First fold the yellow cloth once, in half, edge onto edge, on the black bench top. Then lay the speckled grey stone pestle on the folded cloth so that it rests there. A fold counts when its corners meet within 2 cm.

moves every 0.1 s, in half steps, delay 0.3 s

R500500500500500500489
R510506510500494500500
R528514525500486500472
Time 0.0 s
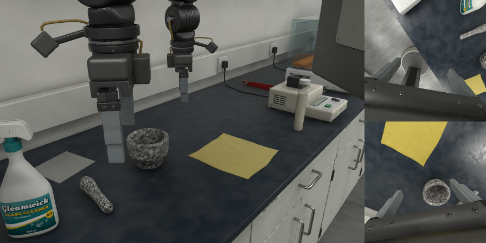C523 R501573464500600500505500400110e542465490 L479552349500600500495500600110e497448298

R547524544500478500500
R561532556500472500500e576538528
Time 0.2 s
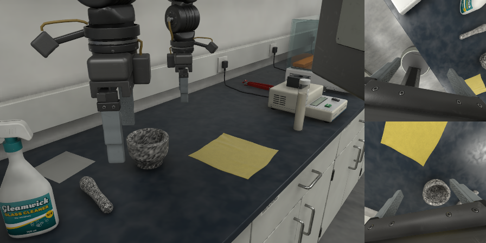C523 R501573465500600500505500400110e542465490 L479552349500600500495500600110e497448298

R568540564500468500481e559504513
R571542569500464500500e539472501
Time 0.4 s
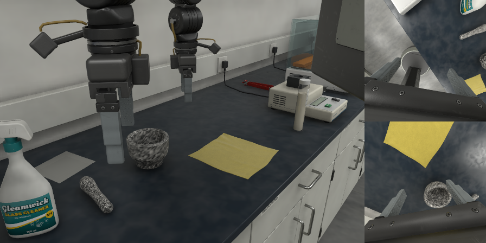C523 R504574468500600500511500401087e545467492 L479552349500600500495500600110e497448298

R574544571503460500477e525464496
R574544571503460500500
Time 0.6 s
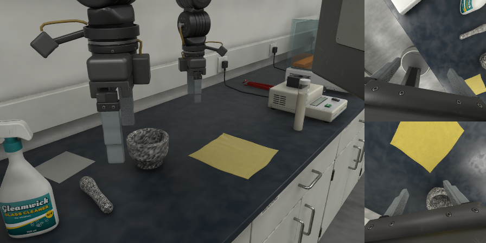C523 R511578474500600499521500402075e553472495 L479552349500600500495500600110e496448298

R576550569500460500481
R574556571500460500500
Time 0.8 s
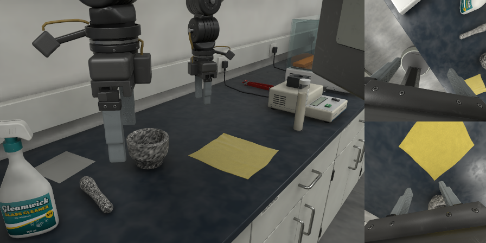C523 R518583482500600499534499406056e558469495 L479552349500600500495500600110e497448298

R571564566500460500493
R559570555500464500500
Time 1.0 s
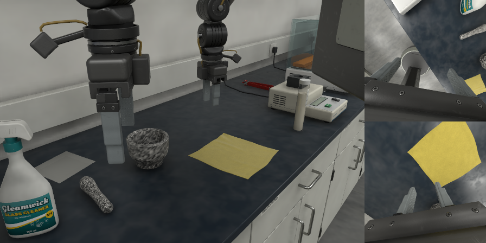C523 R525587488500600500547500412038e559467495 L479552349500600500495500600110e497449298

R544572542502468501500 L500500497
R522564521502472501500
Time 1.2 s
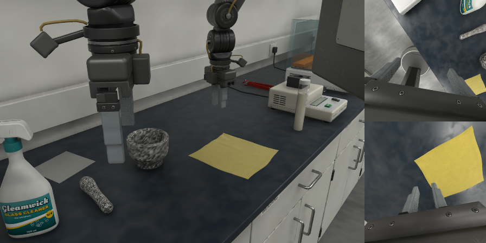C523 R533594496500600500560500420024e561467495 L479552349500600500495500600110e497448298

R508546506500480500500
R503522500501490498500
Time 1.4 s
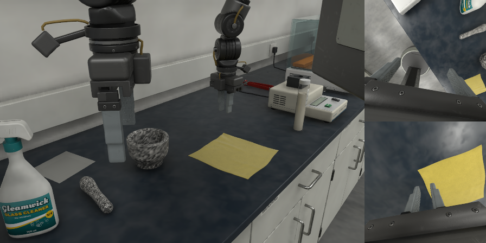C523 R539601501500600499569499428024e561472496 L479552349500600500495500600110e497448298

R500504500
hold
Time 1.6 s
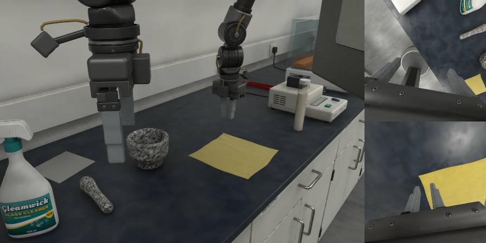C523 R541608503500600500576500435024e562478497 L479552349500600500495500600110e497448298

hold
hold
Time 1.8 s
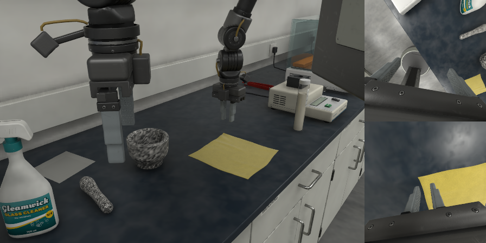C523 R541609503500600500578499437024e562481497 L479552349500600500495500600110e497448298

R499516502500496500500
R499534504500494500500
R500548503500492500500
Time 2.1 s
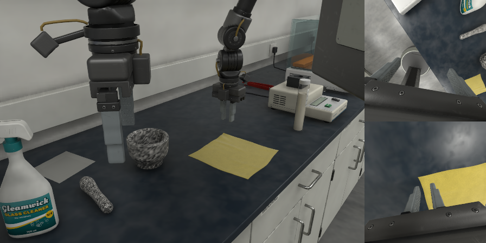C523 R541609503501600500577500437024e562481497 L479552349500600500495500600110e497448298

R500550503500490500500
R499546502500492500500
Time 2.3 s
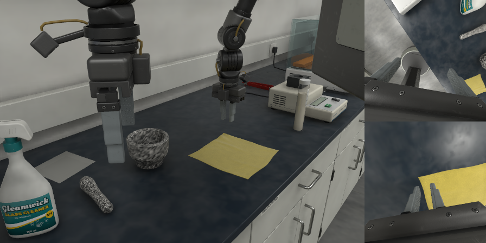C523 R541610503500600500578500438024e563482498 L479552349500600500495500600110e497448298

R500538500502494501500
R500528500
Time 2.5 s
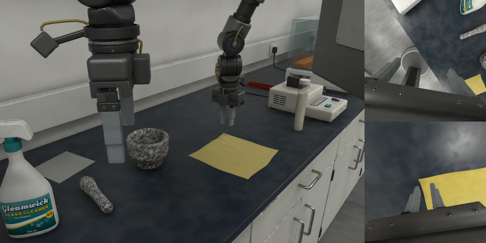C523 R541615504501600500580500440024e563487498 L479552349500600500495500600110e497448298

R501520498
R500508500500500500500
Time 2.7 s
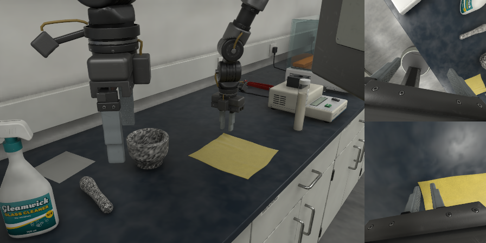C523 R540620504501600500582499442024e564493498 L479552349500600500495500600110e497448298

hold
R498500499
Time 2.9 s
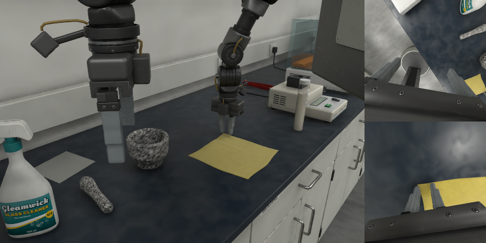C523 R541623504500600500582500443024e565496498 L479552349500600500495500600110e497448298

R498500499
hold
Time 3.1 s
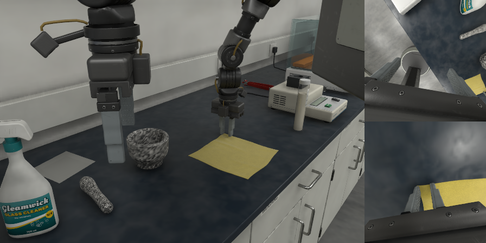C523 R541625504500600500582500443024e565497498 L479552349500600500495500600110e497448298

R500502500
R500506500
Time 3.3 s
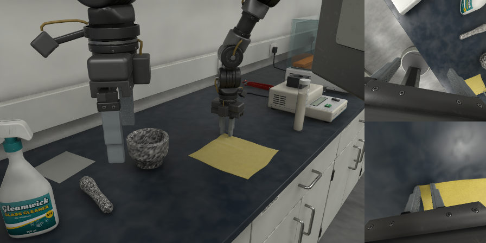C523 R541624504500600500583500444024e565497498 L479552349500600500495500600110e497448298

hold
hold
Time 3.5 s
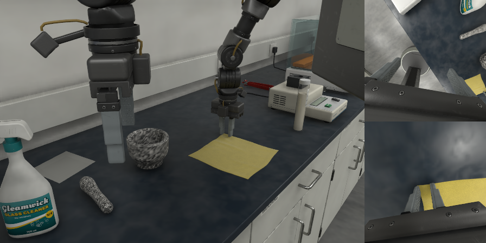C523 R540625504500600500582500443024e565497498 L479552349500600500495500600110e497448298

hold
R499504502500500500496
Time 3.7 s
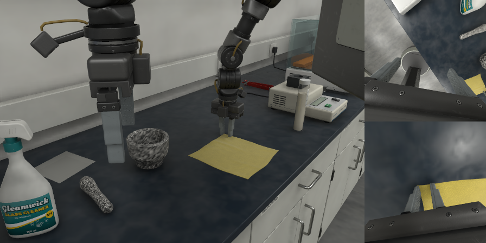C523 R540625504500600500582500443024e565498498 L479552349500600500495500600110e497448298

R497504500500500500490
R499502502500500500490
R503504500500500500494
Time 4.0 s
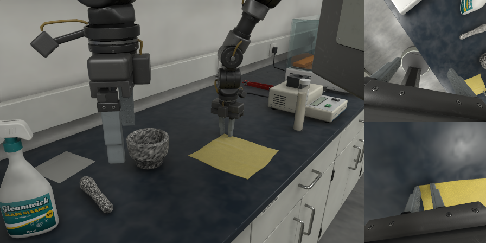C523 R540625504500600500582500443024e565498498 L479552349500600500495500600110e497448298

R504504498
R505504496500500500495
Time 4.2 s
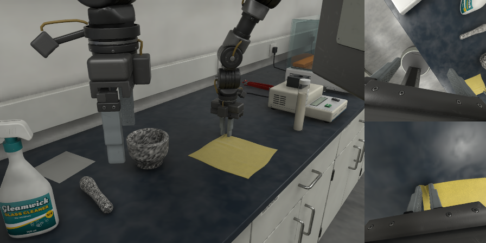C523 R540625504500600500582500443014e565498498 L479552349500600500495500600110e497448298

R505504496
R507504497500500500497
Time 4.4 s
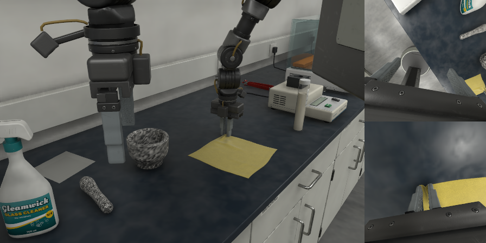C523 R540625504500600500582500443011e565498498 L479552349500600500495500600110e497448298

R508504496
R508504496500500500504
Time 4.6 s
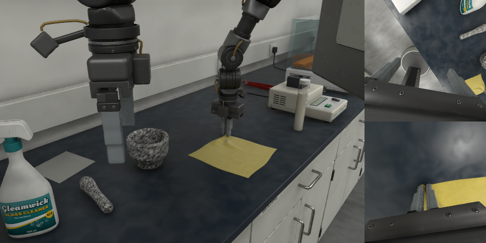C523 R541625504500600500582500443008e565498498 L479552349500600500495500600110e497448298

hold
hold
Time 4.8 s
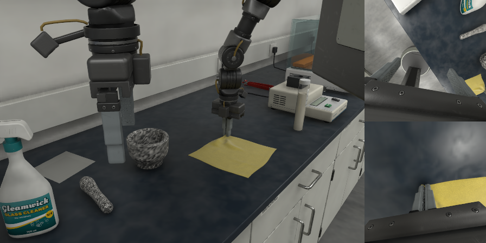C523 R541625503500600500583500443002e565498498 L479552349500600500495500600110e497448298

hold
R503504500498500499495
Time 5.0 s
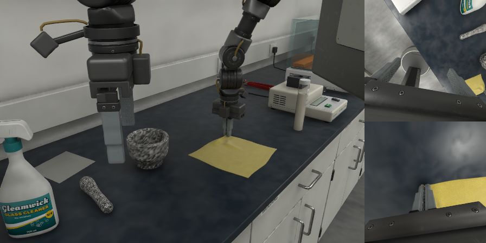C523 R541625503500600500583500444003e565497498 L479552349500600500495500600110e497448298

hold
hold
hold
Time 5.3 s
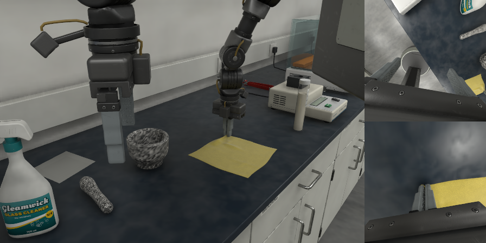C523 R542625503500600500583500444003e565497498 L479552349500600500495500600110e497448298

R504494498
R505480496
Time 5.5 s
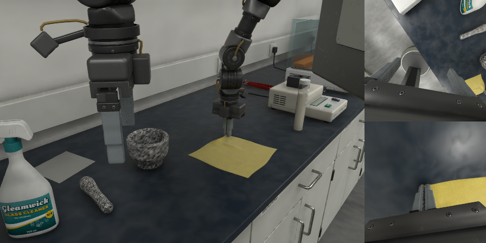C523 R542625503500600500583500444002e565497498 L479552349500600500495500600110e497448298

R510460493
R521442485
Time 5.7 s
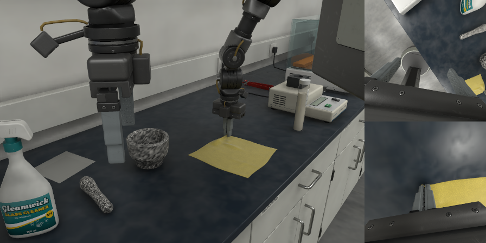C523 R542625503500600500583500444002e565497498 L479552349500600500495500600110e497448298

R528440478
R532450473500500500500
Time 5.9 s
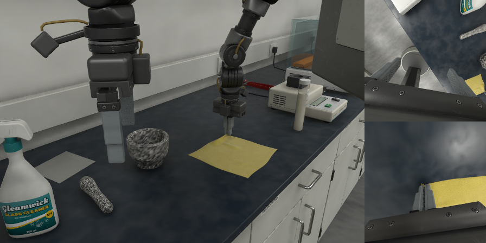C523 R542623503500600500582500443002e565495498 L479552349500600500495500600110e497448298

R526468477
R515484489
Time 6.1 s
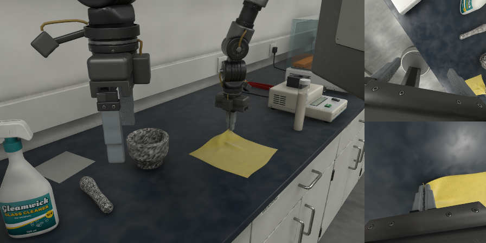C523 R544616501500600500583500444002e564488498 L479552349500600500495500600110e497448298

R504496498
hold
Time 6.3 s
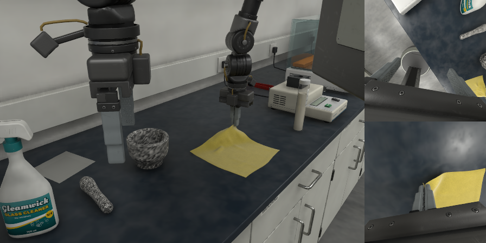C523 R548611498500600500583500444002e562482497 L479552349500600500495500600110e497448298

hold
hold
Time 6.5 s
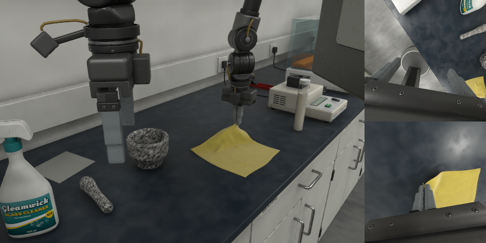C523 R549610497500600500583500444002e562479497 L479552349500600500495500600110e497448298

R517492483500502500500
R538486468500504500500
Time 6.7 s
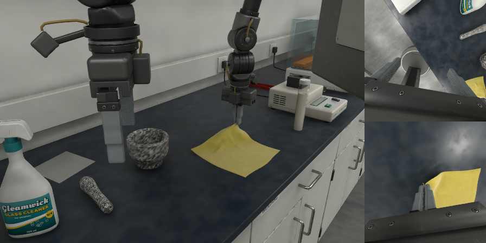C523 R549610498500600500583500444002e562479497 L479552349500600500495500600110e497448298

R558488453500504500500
R567494445500504500500
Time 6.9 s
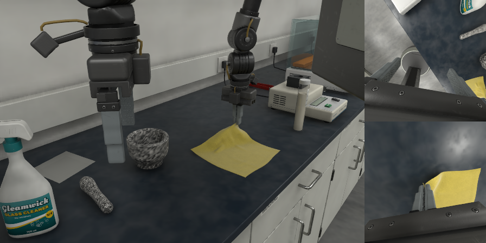C523 R549610497500600500582500443002e562479497 L479552349500600500495500600110e497448298

R571506440500506500500
R565516444500506500500
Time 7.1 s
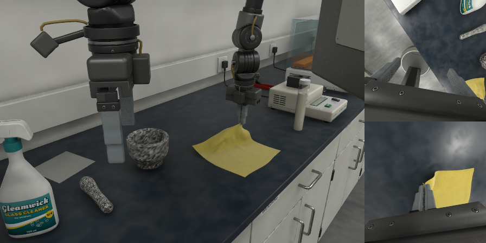C523 R553609494500600500582500442002e562477497 L479552349500600500495500600110e497448298

R556522454498506499500
R542522466
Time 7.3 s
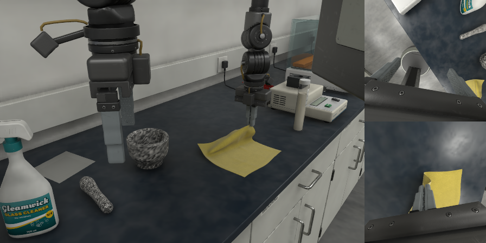C523 R561608488500600500581500441002e562476497 L479552349500600500495500600110e497448298

R522514484500502500500
R509506491
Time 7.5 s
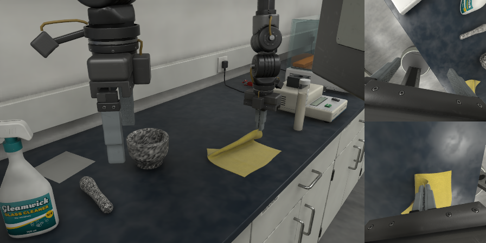C523 R567610482500600500579500439002e563478497 L479552349500600500495500600110e497448298

hold
hold
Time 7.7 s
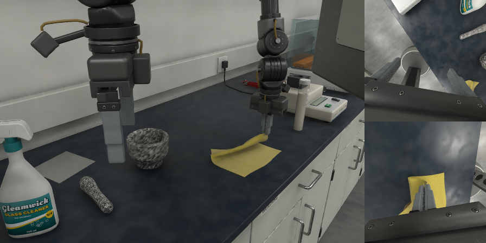C523 R571613479500600499579499438002e564482498 L479552349500600500495500600110e497448298

R500500500
R503502500
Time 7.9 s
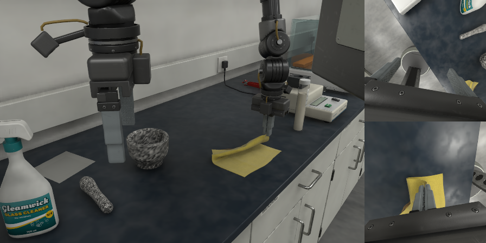C523 R571613479500600500578500438002e564483498 L479552349500600500495500600110e497448298

R514508495
R527514490
R532526486
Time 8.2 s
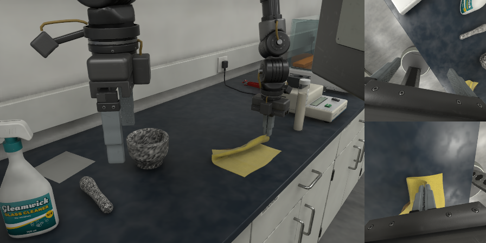C523 R571613479500600500578500438002e564483498 L479552349500600500495500600110e497448298

R528536488
R517538493
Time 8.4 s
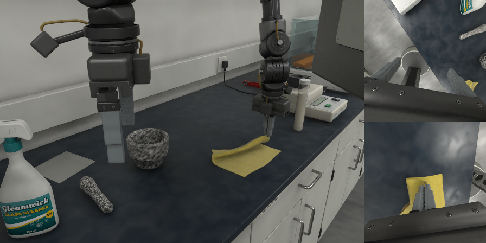C523 R572614479500600500578500438002e565484498 L479552349500600500495500600110e497448298

R507532497500500500522
R500518500
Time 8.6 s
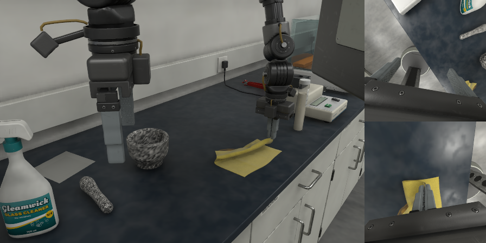C523 R576616477500600500578500438002e566487498 L479552349500600500495500600110e497448298

hold
hold
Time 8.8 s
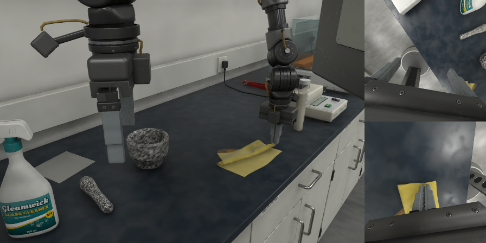C523 R578620476500600500578500438002e567491498 L479552349500600500495500600110e497448298

R500496500
R499480502
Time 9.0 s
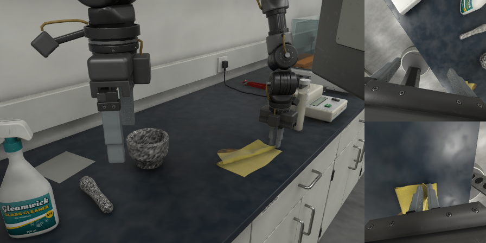C523 R578623476500600500578500438018e568494498 L479552349500600500495500600110e497448298

R494464505500500500486
R476470522
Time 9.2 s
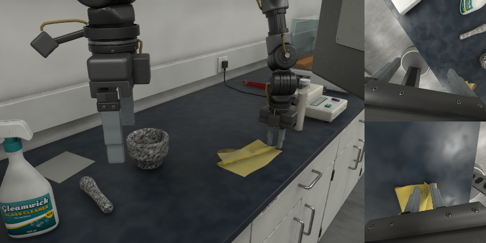C523 R578623476500600500578500438024e568494498 L479552349500600500495500600110e497448298

R460490538500500500483
R461518536497500498500
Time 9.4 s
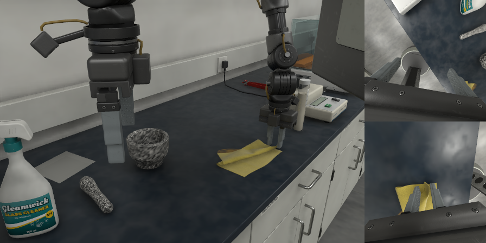C523 R578621476500600500578500438024e568492498 L479552349500600500495500600110e497448298

R478536524496500495500
R491540509
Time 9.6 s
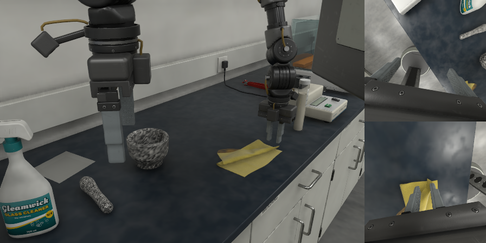C523 R576618478500600500578500438016e566488498 L479552349500600500495500600110e497448298

R499530502498500499517
R506514495
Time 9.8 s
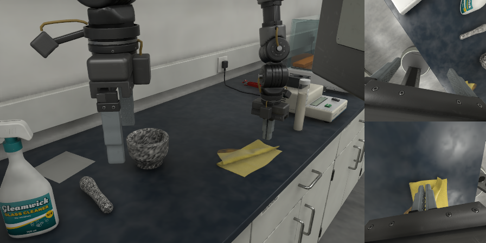C523 R571619482501600499579499438004e566488498 L479552349500600500495500600110e497448298

R513504489500500500534
R518504486
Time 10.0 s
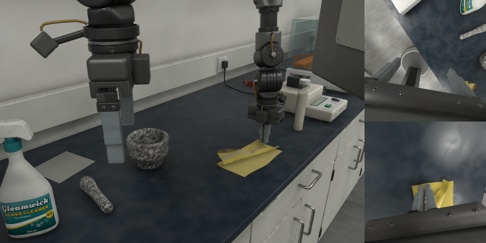C523 R570623484502600498578497438004e567492498 L479552349500600500495500600110e497448298

R515502486500500500532
R515502489
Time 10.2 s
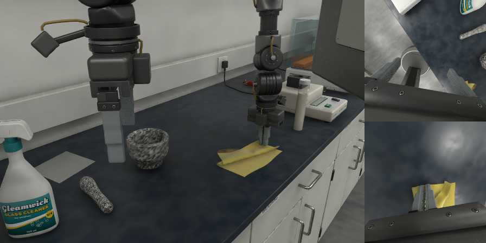C523 R571624483502600497578497438008e567493498 L479552349500600500495500600110e497448298

R515502489500500500520
R518502486
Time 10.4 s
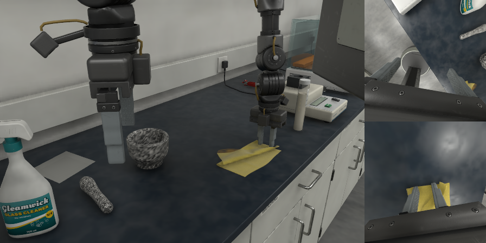C523 R573625482502600498578497438037e567494498 L479552349500600500495500600110e497448298

R517502487
hold
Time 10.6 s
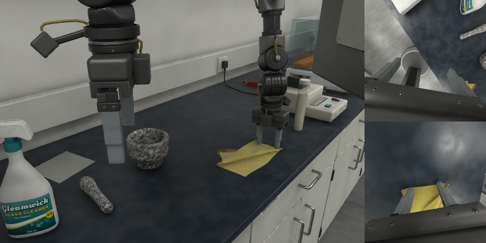C523 R574625481502600498578497438054e568494498 L479552349500600500495500600110e497448298

hold
hold
